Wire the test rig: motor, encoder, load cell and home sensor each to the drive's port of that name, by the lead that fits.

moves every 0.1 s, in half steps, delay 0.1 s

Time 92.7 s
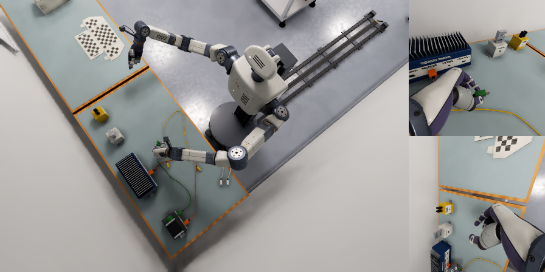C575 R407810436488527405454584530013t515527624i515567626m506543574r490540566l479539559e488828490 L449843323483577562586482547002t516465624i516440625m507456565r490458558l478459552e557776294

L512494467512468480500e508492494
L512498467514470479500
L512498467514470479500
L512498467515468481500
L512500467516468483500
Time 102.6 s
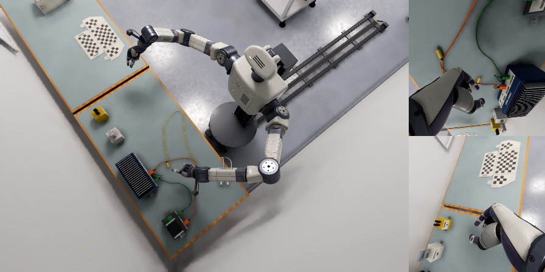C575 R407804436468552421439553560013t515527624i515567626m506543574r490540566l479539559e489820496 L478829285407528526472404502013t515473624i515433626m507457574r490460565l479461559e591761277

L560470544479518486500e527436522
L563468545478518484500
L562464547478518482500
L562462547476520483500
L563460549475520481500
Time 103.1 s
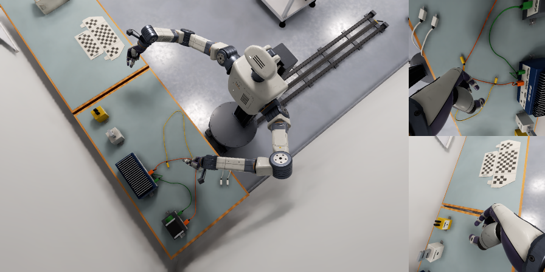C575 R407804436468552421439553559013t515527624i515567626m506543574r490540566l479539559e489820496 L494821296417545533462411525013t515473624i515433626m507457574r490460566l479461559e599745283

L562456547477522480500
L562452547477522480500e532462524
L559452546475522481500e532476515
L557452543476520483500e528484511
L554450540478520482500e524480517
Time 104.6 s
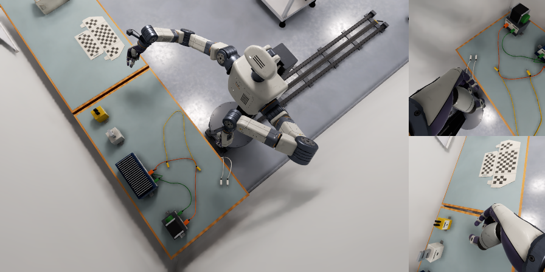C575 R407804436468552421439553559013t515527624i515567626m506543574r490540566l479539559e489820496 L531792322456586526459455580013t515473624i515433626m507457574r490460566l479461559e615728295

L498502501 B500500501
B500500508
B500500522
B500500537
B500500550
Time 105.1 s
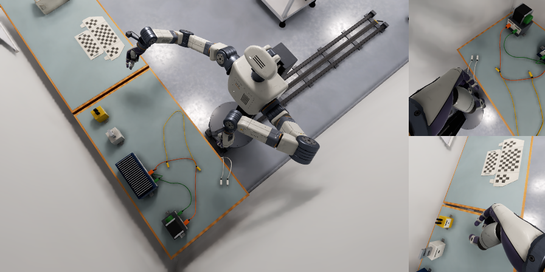C575 R407804431471552420438553558013t515527624i515567626m506543574r490540566l479539559e486820493 L533793321455586524457455578013t515473624i515433626m507457574r490460566l479461559e618728296

B500500561
B500500567
B500500571
B500500569
B500500564
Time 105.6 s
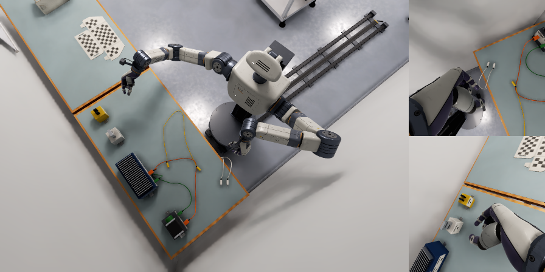C575 R407804386490553416426553542013t515527624i515567626m506543574r490540566l479539559e470820466 L555793308451586514440455566013t515473624i515433626m507457574r490460566l479461559e644728304

B500500556
B500500544
B500500530
B500500515
hold
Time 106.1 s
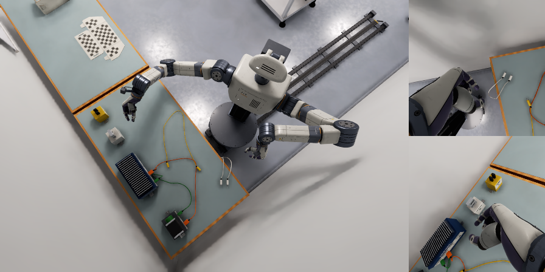C575 R415804350506553415419553527013t515527624i515567626m506543574r490540566l479539559e461820440 L576793302449586504429455553013t515473624i515433626m507457574r490460566l479461559e663728315

hold
hold
hold
hold
R500498500 L500498500
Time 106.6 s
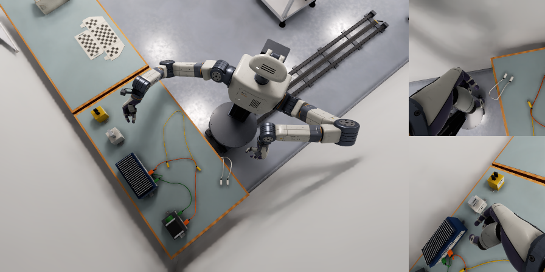C575 R415804349506552415419553526013t515527624i515567626m506543574r490540566l479539559e461820440 L576793302449586504428455553013t515473624i515433626m507457574r490460566l479461559e663728315

R500490500e500490500 L500490500e500490500
R500478500e500476500 L500476500e500476500
R500462500e500462500 L500462500e500462500
R500450500e497452499 L500452500e501456502
R500448500e497450499 L500448500e501456502
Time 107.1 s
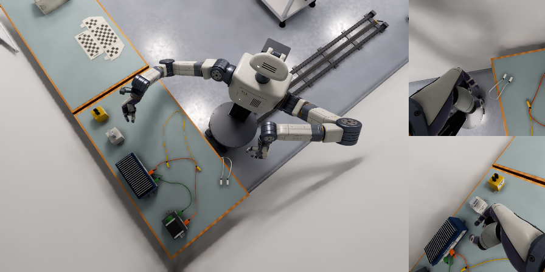C575 R415799349507552415419553526013t515527624i515567626m506543574r490540566l479539559e461816440 L576788302449586504428455553013t515473624i515433626m507457574r490460566l479461559e663723316

R500450500e497454499 L501450502e501458502
R500458500e500458500 L500458500e500460500
R500460500e500460500 L500460500e500458500
R500460500e500460500 L500462500e500458500
R500456500e500458500 L500458500e500458500
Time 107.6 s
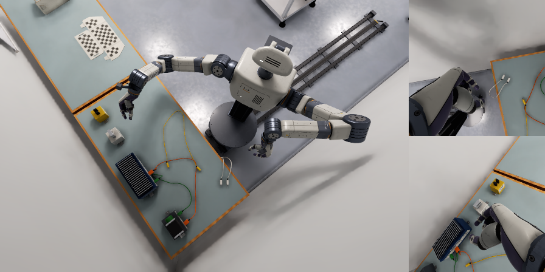C575 R415787349507553415419553526013t515527624i515567626m506543574r490540566l479539559e461804439 L576776302449586504428455553013t515473624i515433626m507457574r490460566l479461559e664712316

R500458500e500458500 L500458500e500458500
R500460500e500460500 L500460500e500458500
R500460500e500460500 L500460500e500458500
R500460500e500460500 L500460500e499458498
R500466500e504464503 L500466500e498460496
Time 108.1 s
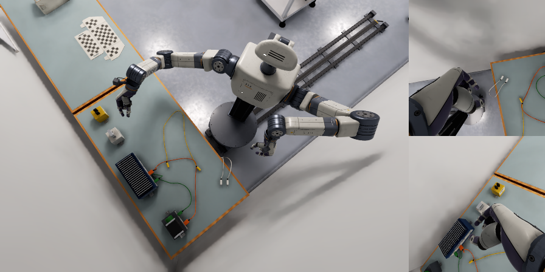C575 R415776349507552415419553526013t515527624i515567626m506543574r490540566l479539559e461793439 L576765302449586504428455553013t515473624i515433626m507457574r490460566l479461559e664701316

R500480500e504476503 L500480500e498470496
L500494500
hold
hold
hold
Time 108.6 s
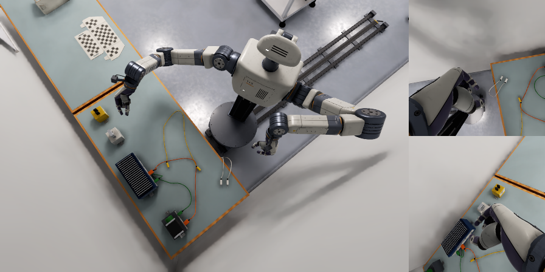C575 R415771349507552415419553526013t515527624i515567626m506543574r490540566l479539559e461788440 L576760302449586504428455553013t515473624i515433626m507457574r490460566l479461559e663695315

hold
R530514485504498503500t500501500i500498499
R560530468506496508500i500499500
R579540456507496510500
R586542452507494510500
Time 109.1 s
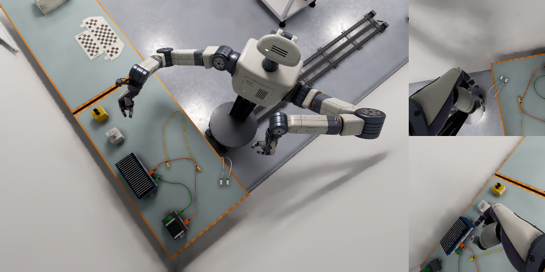C575 R421775346506555416418550526012t515528624i515566625m506543574r490540566l479539559e462789439 L576760302449586504428455553013t515473624i515433626m507457574r490460566l479461559e663695315

R589546451508494512500
R590546452508494512500
R590546452507494510500
R588546452509494509500
R588546452510492511500
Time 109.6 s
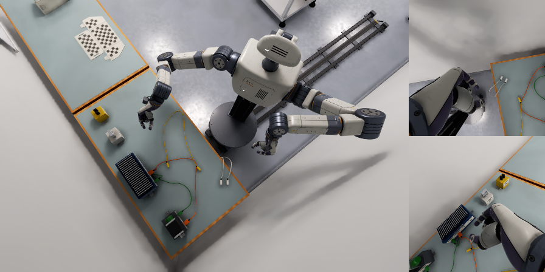C575 R444787334504561421412540526012t516528624i515566626m506543574r490540566l479539559e463795433 L576760302449586504428455553013t515473624i515433626m507457574r490460566l479461559e663695315

R589546451508492512500
R588546452506494513500e514530439
R588546452506494513500e519530435
R588546452508492512500e526534431
R588548452507492510500e532536430
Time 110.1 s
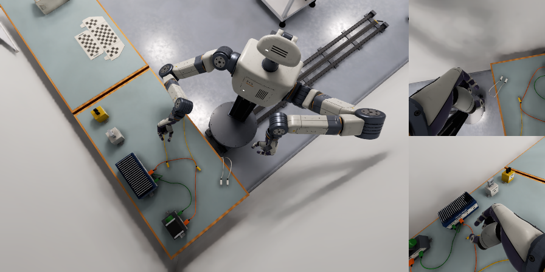C575 R467799321502567425407528523012t516528624i515566626m506543574r490540566l479539559e467803418 L576760302449586504428455553013t515473624i515433626m507457574r490460566l479461559e663695316

R588550452507494510500e535534431
R587550454506494513500e538532434
R587550454506492513500e542530436
R587552454506492513500e546528436
R586552452506494513500e549524437
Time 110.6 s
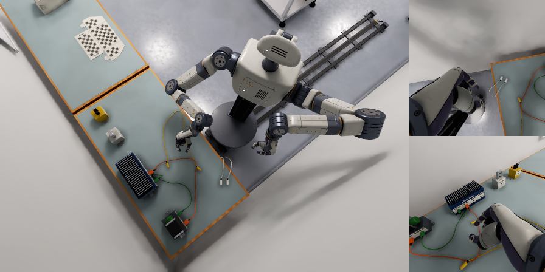C575 R490812309499571430403516518012t516528624i515566626m506543574r490540566l479539559e476812400 L576760302449586504428455553013t515473624i515433626m507457574r490460566l479461559e663695316

R588552452506494513500e553522440
R588552453506492513500e556520443
R587552454504492512500e558518446
R585552455504492512500e559516448
R587554454505492513500e563514448
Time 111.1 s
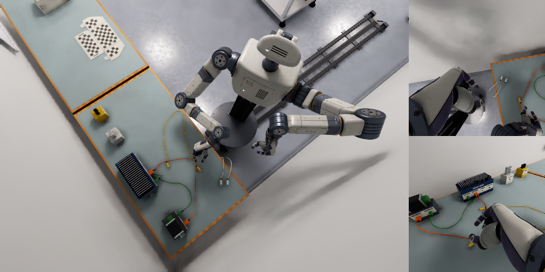C575 R513826297495574433401504513012t516528624i515566626m506543574r490540566l479539559e490818384 L576760302449586504428455553013t515473624i515433626m507457574r490460566l479461559e663695315

R587554454506492513500e569510450
R587554454505492513500e571506453
R583552456504492512500e570504456
R576548460504492512500e568502461
R567540464503494510500e562500467
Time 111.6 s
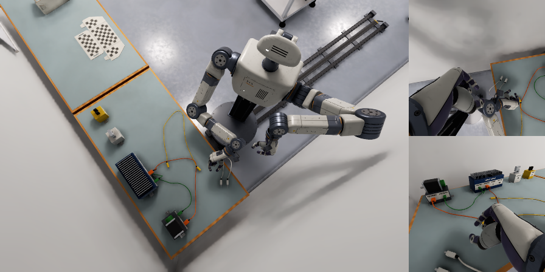C575 R535840285490576436401492506012t516528624i515566626m506543574r490540566l479539559e508820371 L576760302449586504428455553013t515473624i515433626m507457574r490460566l479461559e663695315

R553532471502494508500
R530518485
hold
hold
R498500501
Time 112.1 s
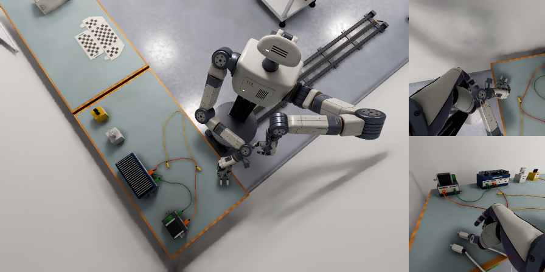C575 R546847279488577437401486502012t516528624i515566626m506543574r490540566l479539559e519820366 L576760302449586504428455553013t515473624i515433626m507457574r490460566l479461559e663695316

hold
R500508487e501490488
R495520464e503474470
R494532452502500499500e505466462
R494540461e510474470
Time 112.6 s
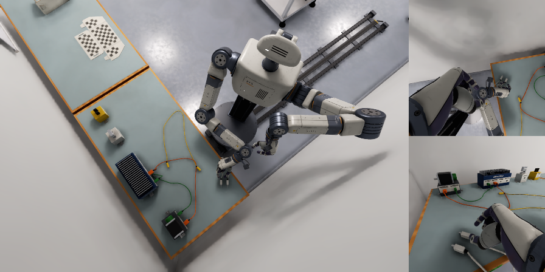C575 R546849276488577437401486502012t516528624i515566626m506543574r490540566l479539559e519818364 L576760302449586504428455553013t515473624i515433626m507457574r490460566l479461559e663695316

R495542476t499504500i500494500e513492487
R498536492500500500500e513502498
R500524500t500504500i501493499
Rt500504500i501493500
Rt500503500
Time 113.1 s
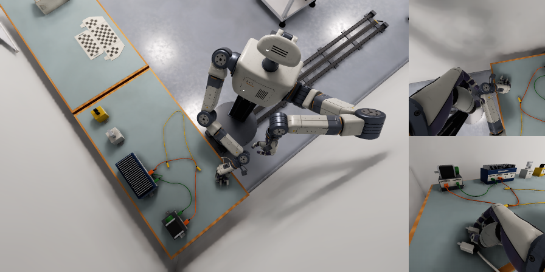C575 R545858270488577437401486502005t516532624i516560626m506544574r490540566l479539559e521815360 L576760302449586504428455553013t515473624i515433626m507457574r490460566l479461559e663695315

R497504499t499504500i500500499
R497500499t499504499i501494498
R497494499t500509497i502489496m500500497r500500498l500500498
R497478499t500513495i503484494r500500497l501500497
R499456498t500509497i501490497m500500497r500500497e480476483
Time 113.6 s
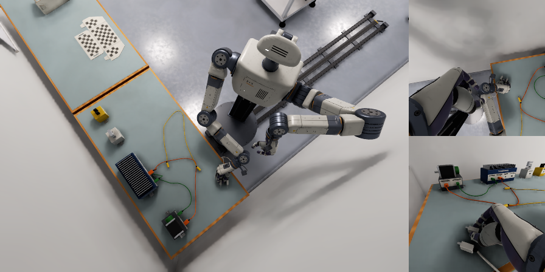C575 R545858270488577438401486502001t516534624i516557626m506544573r490540565l479539559e521815360 L576760302449586504428455553013t515473624i515433626m507457574r490460566l479461559e663695315

R500456500t500505498i500495498m500500497r500500497l501501497e478472479
R500476500t501506498i500494498m500500497r500500497e489482488
Rt501505498i501495498m500500497r500500497l500500498
Rm500500497r500501497l500500498
Rm500500497
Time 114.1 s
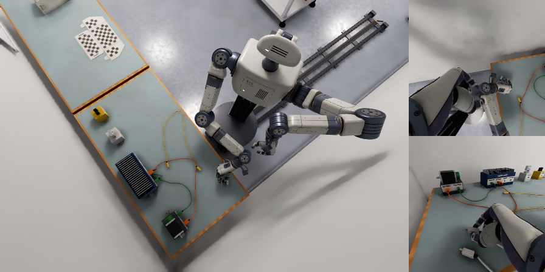C575 R545850270488577437401486502002t515533624i516556625m506544568r490540560l479540555e518811357 L576760302449586504428455553013t515473624i515433626m507457574r490460566l479461559e663695316

Rl500501499
hold
hold
hold
R469490513500508487500
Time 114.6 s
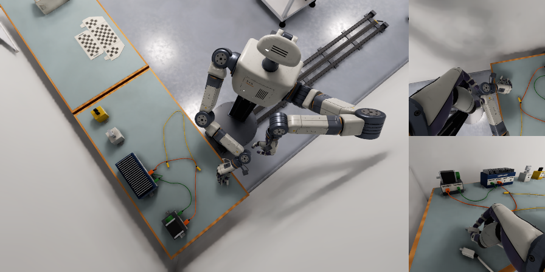C575 R545850270488577438401486502002t515533624i516556625m506544566r490541558l479541553e518811357 L576760302449586504428455553013t515473624i515433626m507457574r490460566l479461559e663695315

R437478527501514475500t502506499r500501500
R415472536499518467500t502507499e420506542
R412474540498518465500t502506499e420506547
R412480540498518465500e427506555
R412484540496518466500e433508558
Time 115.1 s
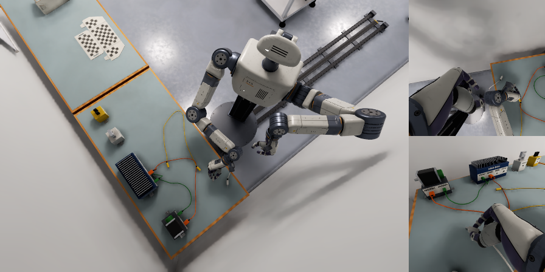C575 R530845277497578438401508514002t516533624i516556625m506544566r490542558l479541553e504812365 L576760302449586504428455553013t515473624i515433626m507457574r490460566l479461559e663695315

R412486538496520466500t500506498e438508563
R411492540494520465500e444508566
R411496540492520466500e448506571
R411500540492520466500t501507498e452504573
R412500540491520469500t501506499e456502573
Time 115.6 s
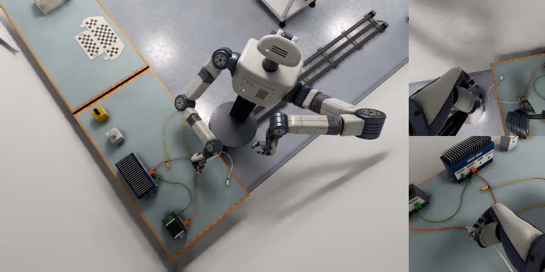C575 R507842287510574433412538529002t516533624i516556625m506544566r490542558l479541553e488814382 L576760302449586504428455553013t515473624i515433626m507457574r490460566l479461559e663695316

R413502541490520467500e460500576
R413504541488520468500e465498578
R413504541487520469500e470496578
R413506541487520469500e472494577
R415508540485520470500e477492574
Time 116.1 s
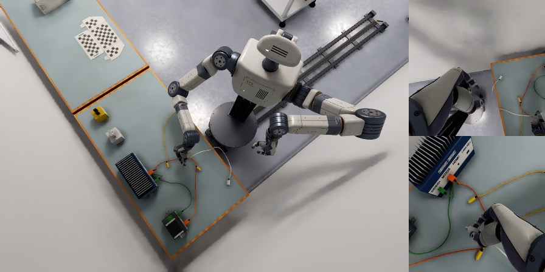C575 R485843297518563424434565538002t516534624i516557625m506544566r490542558l479541553e478814402 L576760302449586504428455553013t515473624i515433626m507457574r490460566l479461559e663695315

R415508540483520471500
R415508540483520471500
R413510541483520471500t501507497i501494498m500501499r499501499l500500499
R416510538482520473500t501507498
R415510536480520474500t501508498i501493498
